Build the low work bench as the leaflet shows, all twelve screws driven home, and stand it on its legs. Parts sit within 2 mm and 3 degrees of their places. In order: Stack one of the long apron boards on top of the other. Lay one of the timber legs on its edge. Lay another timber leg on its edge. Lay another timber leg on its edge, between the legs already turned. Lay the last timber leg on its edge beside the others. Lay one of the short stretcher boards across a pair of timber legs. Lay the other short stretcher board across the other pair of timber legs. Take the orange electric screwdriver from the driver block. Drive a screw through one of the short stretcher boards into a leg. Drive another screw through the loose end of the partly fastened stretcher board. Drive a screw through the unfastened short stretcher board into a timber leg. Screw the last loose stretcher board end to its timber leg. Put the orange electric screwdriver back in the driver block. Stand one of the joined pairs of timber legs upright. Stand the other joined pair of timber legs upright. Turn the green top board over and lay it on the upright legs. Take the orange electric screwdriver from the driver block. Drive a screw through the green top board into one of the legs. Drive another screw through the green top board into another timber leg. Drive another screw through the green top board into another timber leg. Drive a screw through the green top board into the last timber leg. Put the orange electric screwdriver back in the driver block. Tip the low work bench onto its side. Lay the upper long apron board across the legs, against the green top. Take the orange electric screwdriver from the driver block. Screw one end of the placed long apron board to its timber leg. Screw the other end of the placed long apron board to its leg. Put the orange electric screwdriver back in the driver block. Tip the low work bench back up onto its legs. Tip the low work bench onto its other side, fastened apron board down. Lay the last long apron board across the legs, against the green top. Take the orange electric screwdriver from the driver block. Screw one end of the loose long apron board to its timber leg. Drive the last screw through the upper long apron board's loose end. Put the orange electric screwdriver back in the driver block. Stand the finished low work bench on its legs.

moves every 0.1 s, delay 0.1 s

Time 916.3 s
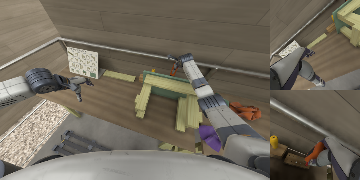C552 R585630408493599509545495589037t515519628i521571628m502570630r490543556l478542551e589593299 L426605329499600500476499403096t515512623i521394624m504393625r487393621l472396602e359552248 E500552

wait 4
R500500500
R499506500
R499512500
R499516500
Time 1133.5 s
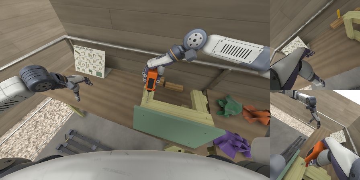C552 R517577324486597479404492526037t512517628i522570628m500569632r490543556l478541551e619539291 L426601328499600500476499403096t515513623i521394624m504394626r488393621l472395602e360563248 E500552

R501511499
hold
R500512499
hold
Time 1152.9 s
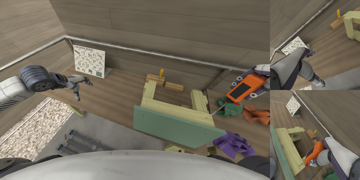C552 R598563301484599495475501597037t513517628i521569628m498569634r490543556l478541551e637562216 L426601328499600499476499403096t515513623i521394624m504394626r488393621l472395602e360563247 E500552

hold
R500501500
hold
hold
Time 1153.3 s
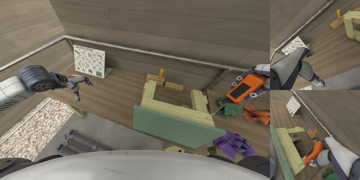C552 R599564301484599495475501597037t513517628i521569628m498569634r490543556l478541551e637562216 L426601328499600499476499403096t515513623i521394624m504394626r488393621l472395602e360563247 E500552

hold
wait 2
R499498501
R498497502501499500500
R497498501
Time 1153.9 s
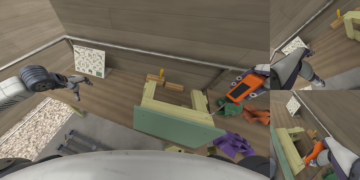C552 R598564301484599495475501597037t513517628i521569628m498569634r490543556l478541551e637562216 L426601328499600499476499403096t515513623i521394624m504394626r488393621l472395602e360563247 E500552

R498501500
R499502499
hold
hold
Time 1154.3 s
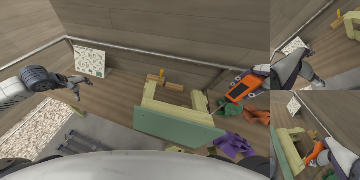C552 R598565301484599495474500597037t513517628i521569628m498569634r490543556l478541551e637562216 L426601328499600499476499403096t515513623i521394624m504394626r488393621l472395602e360563247 E500552

hold
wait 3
R500503499
R499508499e498507498
R499511498e498507494
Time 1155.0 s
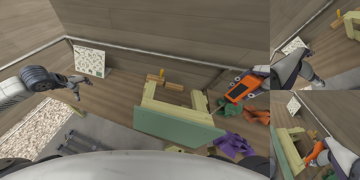C552 R598566301484599495474500597037t513517628i521569628m498569634r490543556l478541551e637562216 L426601328499600499476499403096t515513623i521394624m504394626r488393621l472395602e360563247 E500552

R499510498e498506493
R500510498
R499507499
R499507499
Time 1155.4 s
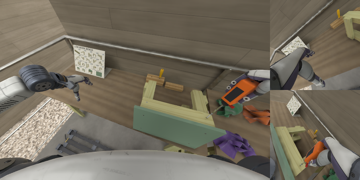C552 R598570301484599496474500597037t513517628i521569628m498569634r490543556l478541551e636564213 L426601328499600499476499403096t515513623i521394624m504394626r488393621l472395602e360563247 E500552

R499505499
R500503499
hold
hold
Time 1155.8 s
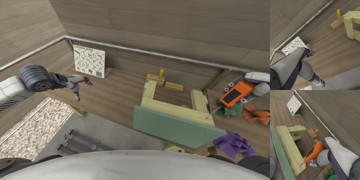C552 R597572300484599495474500597037t513517628i521569628m498569634r490543556l478541551e635565212 L426601328499600499476499403096t515513623i521394624m504394626r488393621l472395602e360563247 E500552

hold
R500501499
R500504499
R500505499
R500504499
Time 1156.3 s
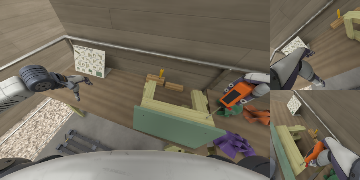C552 R597573300484599495474500597037t513517628i521569628m498569634r490543556l478541551e635565211 L426601328499600499476499403096t515513623i521394624m504394626r488393621l472395602e360563247 E500552

R500503500
R500503500
R500503499
R499503499
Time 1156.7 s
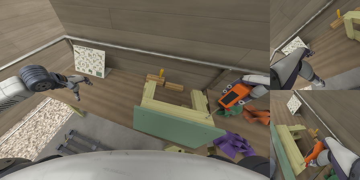C552 R597575300484599495474500597037t513517628i521569628m498569634r490543556l478541551e635566210 L426601328499600499476499403096t515513623i521394624m504394626r488393621l472395602e360563247 E500552

R500502499
hold
hold
hold
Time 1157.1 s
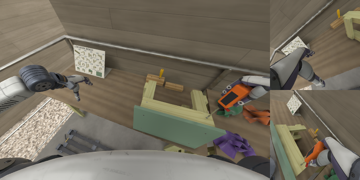C552 R598575300484599496474500597037t513517628i521569628m498569634r490543556l478541551e635566210 L426601328499600499476499403096t515513623i521394624m504394626r488393621l472395602e360563247 E500552

hold
R500503499
R500505499
R500506499
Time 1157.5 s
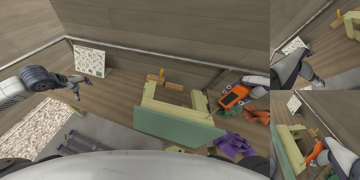C552 R598575300484599496474500597037t513517628i521569628m498569634r490543556l478541551e635566209 L426601328499600499476499403096t515513623i521394624m504394626r488393621l472395602e360563247 E500552

R500507499
R500508499
hold
R501509499
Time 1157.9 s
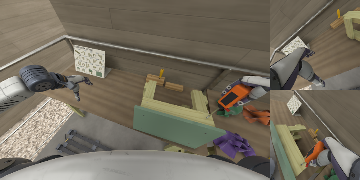C552 R598576300484599496474499597037t512517628i521569628m498569634r490543556l478541551e635566209 L426601328499600499476499403096t515513623i521394624m504394626r488393621l472395602e360563247 E500552

hold
R501509499
R500510499
R500510500499501500500
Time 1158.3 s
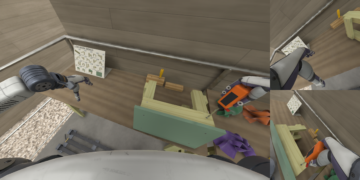C552 R598576300484599496474499596037t512517628i521569628m498569634r490543556l478541551e635566209 L426601328499600499476499403096t515513623i521394624m504394626r488393621l472395602e360563248 E500552

hold
hold
hold
hold
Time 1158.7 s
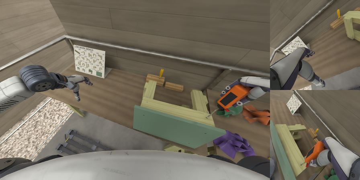C552 R598576300484599496474500597037t512517628i521569628m498569634r490543556l478541551e635566209 L426601328499600499476499403096t515513623i521394624m504394626r488393621l472395602e360563248 E500552

hold
hold
R500508499
R500508499
